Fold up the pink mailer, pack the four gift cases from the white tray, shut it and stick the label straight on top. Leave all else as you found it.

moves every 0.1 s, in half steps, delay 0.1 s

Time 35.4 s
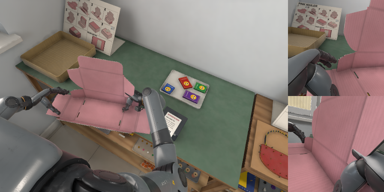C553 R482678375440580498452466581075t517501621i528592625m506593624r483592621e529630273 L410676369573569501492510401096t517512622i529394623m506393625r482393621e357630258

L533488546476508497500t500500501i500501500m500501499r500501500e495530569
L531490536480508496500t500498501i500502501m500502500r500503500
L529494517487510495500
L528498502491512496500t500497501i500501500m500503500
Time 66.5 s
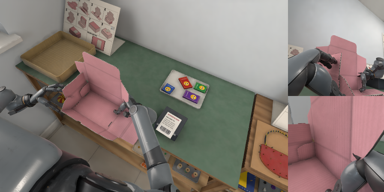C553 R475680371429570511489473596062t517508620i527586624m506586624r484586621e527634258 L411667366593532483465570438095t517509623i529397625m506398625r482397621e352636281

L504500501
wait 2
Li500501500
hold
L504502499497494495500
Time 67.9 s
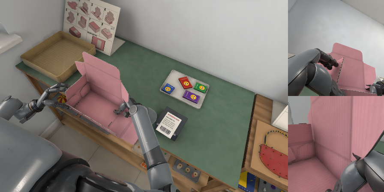C553 R475680371429570511489473596062t517507620i527586624m506586624r484586621e527634258 L419664367599517500486580442077t517498626i528407627m506402625r483404621e361639275

L518498502522512523500
L516498500516514530500m500501500r500501500
L517500498514514532500
L515500497514512532500
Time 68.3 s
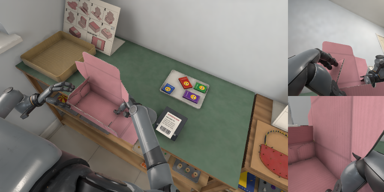C553 R475680371429570512489473596062t517507620i527586624m506586624r484586621e527634258 L422664367593538495464583457080t518500625i528406626m506403625r483406621e357638280

L515500497513510534500t499499500
L513502497513506534500
L511504496511504533500i500501500r500501500e463480502
L513504497509504535500
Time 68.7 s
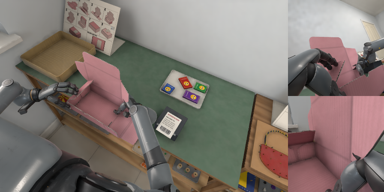C553 R475680371429570512489473596062t517507620i527586624m506586624r484586621e527634258 L424665366580560495442574467079t518499625i528405626m506403625r483407621e349634280

L513504497509504535500t499498500m500501500
L513506497509502535500t499497500i500502500
L513506499508502537500t500496500m500502500
L513504499508504537500t500495500i500503500m500502500r500501500
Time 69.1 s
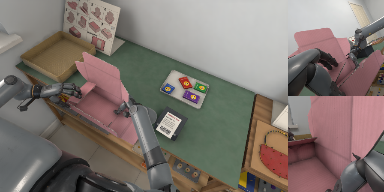C553 R475680371429570512489473596062t517507620i527586624m506586624r484586621e527634258 L426667365561579497423558472075t517497625i528407625m506404625r483407621e342630282

L511506498507504534500t500495500i500503500m500502500
L511508498505502534500t500494500i500504500m500503500r500502500
L511508498504502536500t500493500i500505500m500504500r500502500
L510508500504502536500t500492499i500505500m500504500r500503500
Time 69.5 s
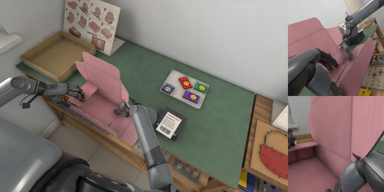C553 R475680371429570512489473596062t517507620i527586624m506586624r484586621e527634258 L427669364538593500410536476066t518492625i527412625m506406625r483409621e337626288

L510508500502502535500t500491499i500505500m500505500r500503500
L510510502500500537500t500490499i500505500m500505500r500504500
L509510504498496536500t500488498i500507499m500507499r501507500
L507512504496496536500t500486498i499509499m500509500r501509500
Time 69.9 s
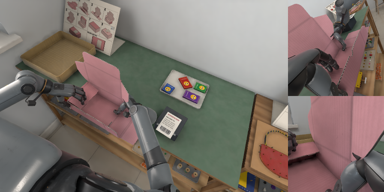C553 R475680371429570512489473596062t517507620i527586624m506586624r484586621e527634258 L427670364511599501404511475053t518485624i527419625m506413624r484411621e338627295

L507512504496496536500t500483496i499511498m500510499r501512500
L503510507498500526500t499487497i500507499r501508500
L494508509499510506500t499496499i500499500m500501500
L487508512499516494500t498507500i501490501m500496501r500501500
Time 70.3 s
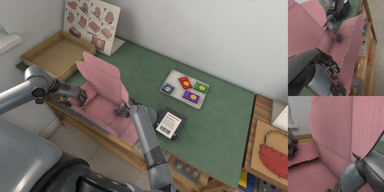C553 R476680371429570512489473595062t517508620i527586624m506586624r484586621e527634258 L427672364495600500403495476038t519479623i526428624m506422624r484417621e339628302

L483508513500516492500t498517501i502483501m500489501r499494500
L480510516498516489500t497510501i501494501m500497501r500501500
L480510516498518489500t499510500i501494500m500495500r500497500
L489510520499520494500t500502500i500499500m500499500r500501500
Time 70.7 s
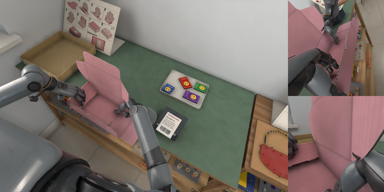C553 R476680371429570512489473596062t517508620i527586624m506586624r484586621e527634258 L424673366502600500401502487060t517491624i527415625m506415625r484412621e337626303

L503508531500526498500t500504500i500495500m500495500r500499500
Ri500500501 L514508538500530500500t500497500i500501500m500501500r500501500
L520508539498532502500t500491500i500505500m500503500e531504564
L519506533498534502500r500501500
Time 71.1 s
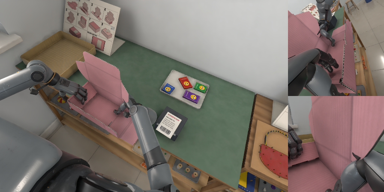C553 R475680371429570512489473596062t517508620i527587625m506586624r484586621e527634258 L425674372503600500400503508064t517493624i527413625m506413625r484411621e337624312

L515504526500534500500m500503500r500501500
Ri500499500 L510504519500532498500t500496500i500502500m500503500r500501500
L509504514498532498500i500502500
L506504511498532498500r500501500
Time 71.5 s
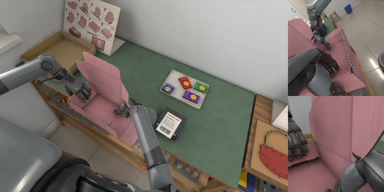C553 R475680371429570512489473596062t517508620i527587625m506586624r484586621e527634258 L428674376503600499406503533051t517485624i527418625m506416625r484412621e343624323

L504504511500532498500r500501500
Ri500499499 L502504511500524500500t500496499i500504499m500505499
Lr500501500
Li500505500m500505500
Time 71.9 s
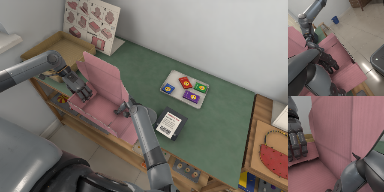C553 R476680371429570512489473596062t517508620i527586625m506586624r484586621e527634258 L429675378504600498415504552046t517482623i527419625m506419624r484413621e347623330

Lt500497500i500505500m500504500r500501500
Ri500499500 L500502502500500500500m500504500
Lt500497500i500505500r500501500
Rt487489498 Lm500504500
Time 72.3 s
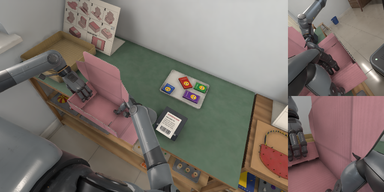C553 R476680371429570512489473596062t517508620i527586624m506586624r484586621e527634258 L429675378504600498415504552040t517479623i526422625m506422625r484414621e348623331

Lt500497500i500505500r500501500
Lm500504500
Lt500496499r500501500
Li500504499m500504499
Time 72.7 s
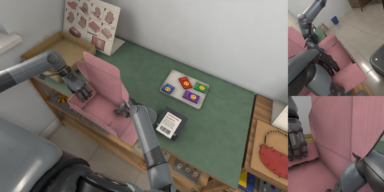C553 R475680371429570512489473596062t517508620i527586624m506586624r484586621e527634258 L429675378504600498415504552037t517478623i526424625m506424625r484415621e348623331

Lt501496499i500504499r500501500
Lt501495499i500504499
Ri500498501 Lt501494500i500504500r500501500
Lt501493499i500504500m500503500r500501500
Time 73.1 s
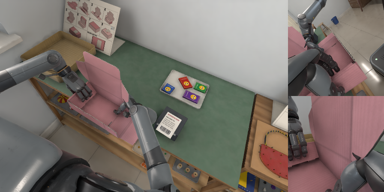C553 R475680371429570512489473596062t517508620i527586624m506586624r484586621e527634258 L429675378504600498415504552035t517477623i526426624m506425624r484416621e348623331

L499504504500500502500t501492499i500505500r500502500
L499510506501500504500t501491498i500506499m500504499
Ri500499500 L499516506503500505500t501490498i500507499m500505499r500502500
L499516506t500490498i499508498m500505499r500502500
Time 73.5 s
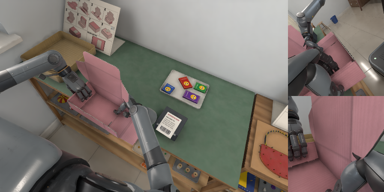C553 R475680371429570512489472595062t517508620i527586625m506586624r484586621e527634258 L428676379502600499414502552029t517473622i526428625m506428624r484417621e348623331

L501514506502500502500t500490498r500502500
L501510504t500490498i500506499m500504500r500502500
Lt501490497i500506499r500502500
L502508502t501489497i500507499m500504499r500503500
Ri500499499 L501508504t501488497i499508499m500505499
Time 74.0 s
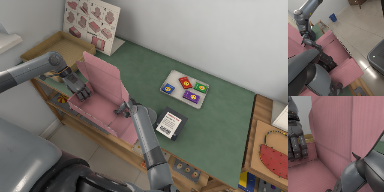C553 R475680371429570512489472595062t517508620i527586625m506586624r484586621e527634258 L427677379500600500414500552020t517469622i525432624m506432624r484420621e348623331

Lt501487496i499509498r500503500
Lt501486496i499510498m500506499r500503500
L499508504t501485495i499511497m500506498r500503500
Lt501483495m500507498r500503499
